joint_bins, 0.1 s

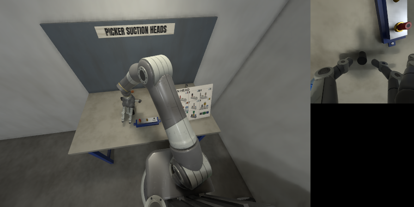R joints -21 43 12 96 -25 50 -136, 565 290 62, 0 0 -100, -95 31 0, 53, tips 0 -39 176, 30 124 157, 0 37 178, -30 125 156. Torso joints 776. Base. Head -7 52. Camera 15 148 818, 62 -8 -78, -12 -99 0

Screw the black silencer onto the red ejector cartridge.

128 129 128 128 128 127 129 89 128 128 128 128 128 128 128 128 128 128 128 128 128 128 128 128 128 128
